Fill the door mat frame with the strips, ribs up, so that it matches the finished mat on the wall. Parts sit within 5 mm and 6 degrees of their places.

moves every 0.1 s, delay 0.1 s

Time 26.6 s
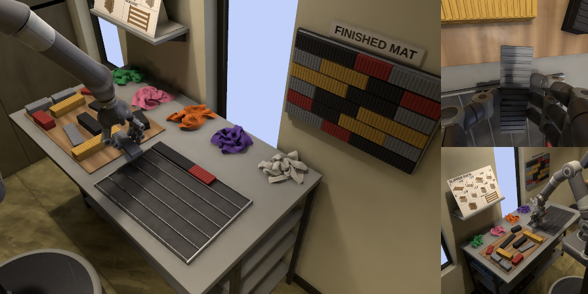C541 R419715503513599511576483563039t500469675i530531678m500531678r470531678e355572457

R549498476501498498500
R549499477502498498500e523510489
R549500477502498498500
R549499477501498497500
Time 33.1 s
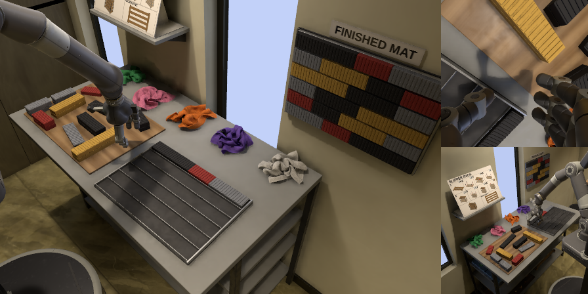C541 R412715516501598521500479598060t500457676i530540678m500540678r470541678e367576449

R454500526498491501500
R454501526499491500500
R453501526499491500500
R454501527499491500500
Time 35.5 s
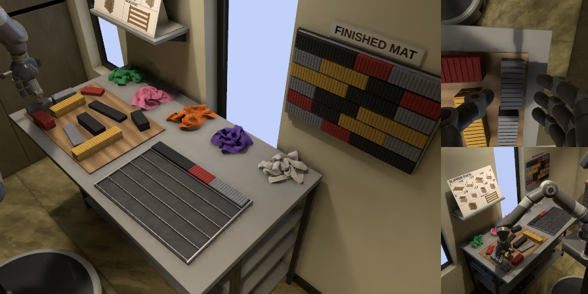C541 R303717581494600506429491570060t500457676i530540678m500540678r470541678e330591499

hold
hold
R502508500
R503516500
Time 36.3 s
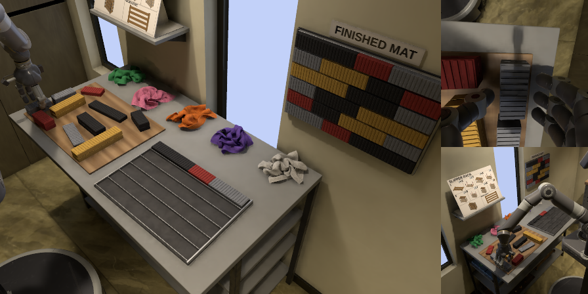C541 R304725581494600506429491570057t500458676i530539678m500539678r470538678e331595502

Rt500503499i500499499m500498499r500498499
Rt500510498i500495499m500495499r500495499
Rt500519494i500491497m500491497r500491497
Rt500525492i500487497m500487497r500487497
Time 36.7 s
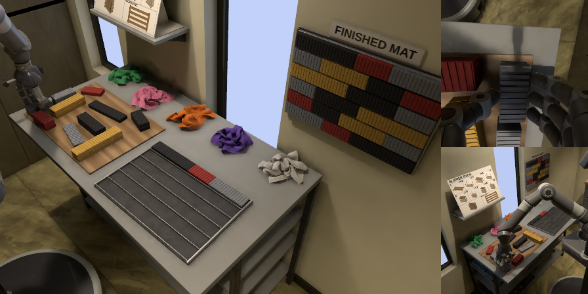C541 R304726581494600507429491570041t500466676i530531678m500531678r470531678e331595502

R500498500t500523492
R501492500t500523492i500487497m500487497r500486497
R502485500
R507478497
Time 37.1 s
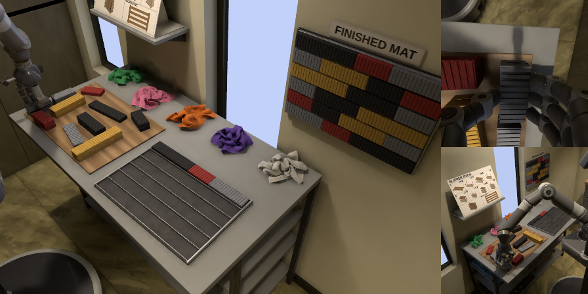C541 R304724581494600507429491570039t500468675i530530677m500530678r470530678e331594502

R514474491500501500500
R528481482501504500500
R541491475501507501500
R548497473501511502500
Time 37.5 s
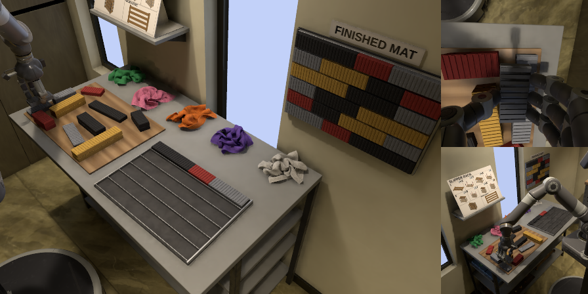C541 R313715575494599508432490573039t500468675i530530678m500530678r470530678e334587494

R548499474501514502500
R547499475501515501500
R546499475501515501500
R546500473501515501500
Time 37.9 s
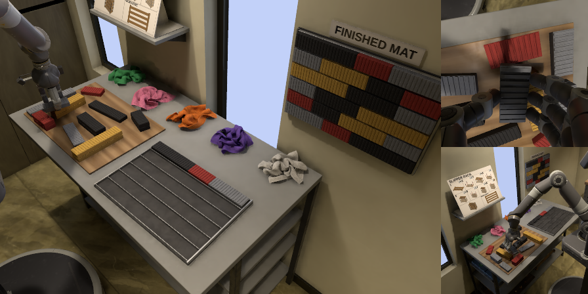C541 R334714564494599512449487585039t500468675i530530678m500530678r470530678e342580483

R546500472501515501500
R546499472501515501500
R546499473501515500500
R546501473501514500500
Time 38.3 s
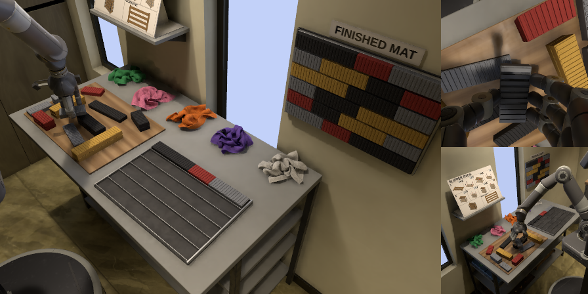C541 R355714551495599516471484594039t500468675i530530678m500530678r470530678e347576473

R545501473502514500500
R546501473502515500500
R547500474502515500500
R546501474502515500500t500522493r500487496
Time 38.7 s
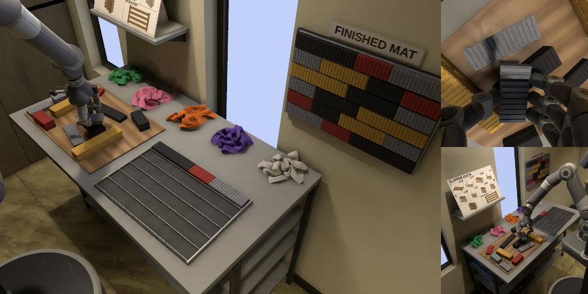C541 R375714539499598519493481598039t500468675i530530678m500530678r470530678e352573465

R546501473502515500500
R547501473502515499500
R547501473502515499500
R546500473502515500500
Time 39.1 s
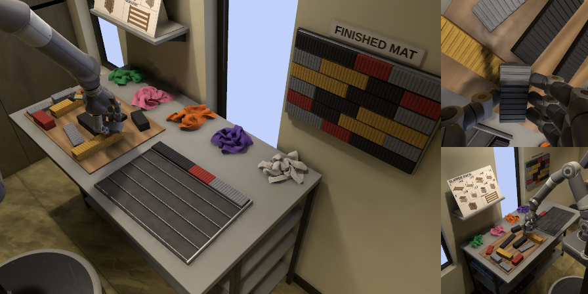C541 R397715527504597522516477596039t500468675i530530678m500530678r470530678e358573458

R546499474502515499500e510502491
R545499474502515499500e509502493
R545500475502515499500
R545503474502515499500
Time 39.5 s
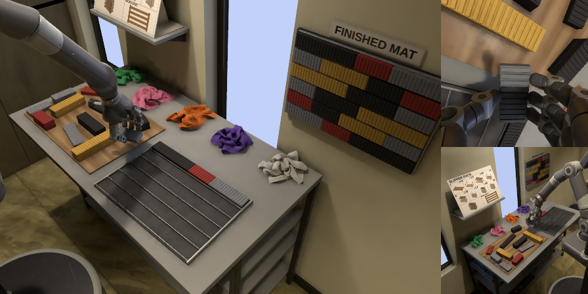C541 R417715516510597524537474589039t500468675i530530678m500530678r470530678e363574453

R543508475501515499500
R537512479501514498500
R529514484502513498500
R519512489501511498500
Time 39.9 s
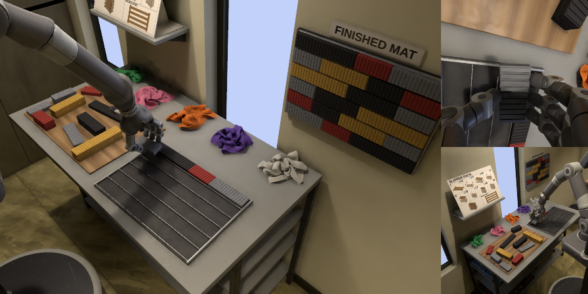C541 R435719505517596523556472578039t500468675i530530678m500530678r470530678e370578451

R511509494501508498500
R505504499501504499500
hold
R500500500
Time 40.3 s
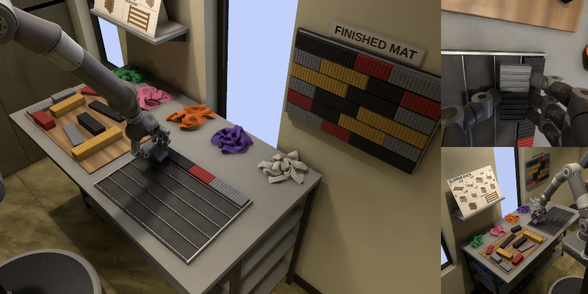C541 R440722503520595523563470571039t500468675i530530678m500530678r470530678e373580452

hold
hold
hold
R498509500
R497519500
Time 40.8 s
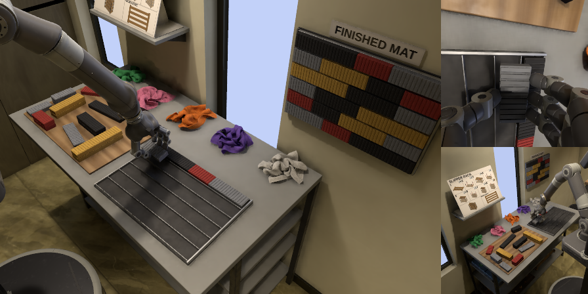C541 R440723503520595523563470572039t500468675i530530678m500530678r470530678e373580452

R498519501
R498513502
R496506502
R495502501
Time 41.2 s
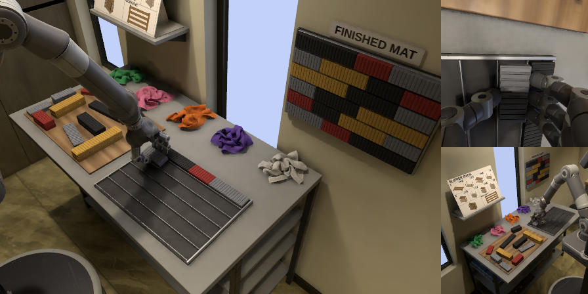C541 R439730504520595523563470572039t500468675i530530678m500530678r470530678e377584454

R496500500
hold
hold
R499501500t500516496i500491498m500491498r500490498
Rt500506498i500497499m500497499r500497499
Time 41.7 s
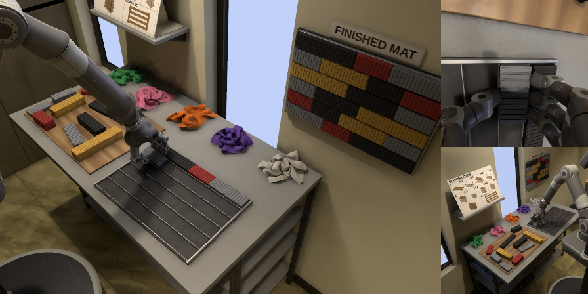C541 R438730504521595523563469572039t500468675i530530678m500530678r470530678e377584454

R499501500t500499500i500501500m500501500r500501500
Rt500498500i500502500m500502500r500502500
Rt500497500i500503500m500503500r500503500
Rt500496500i500504500m500504500r500504500
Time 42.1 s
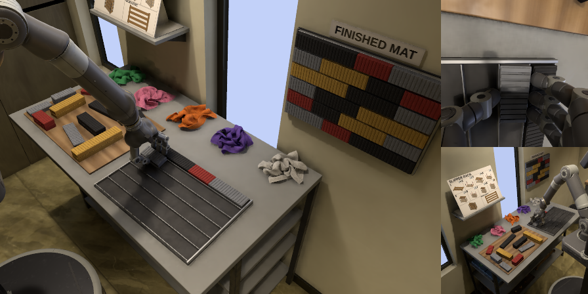C541 R438730504520595523563470572043t500466675i530532678m500532678r470532678e377584454

Rt500490500i500508500m500509500r500509500
Rt500488500m500507500
Rt500487501r500505500
R500499499t500491501i500499500m500499500r500499500
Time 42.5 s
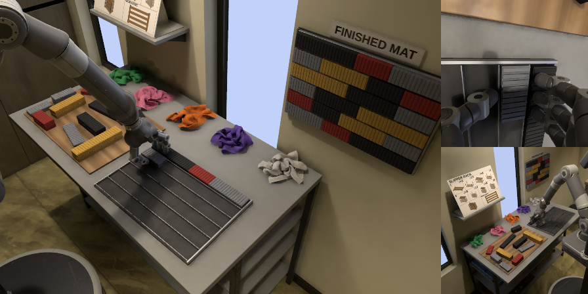C541 R438730504520595523563470572055t500462675i530539678m500540678r470540678e377584454

R499494499
R498485500500502500500t500494501
R496473504500505500500t500501501
R488468510499509501500t500504500
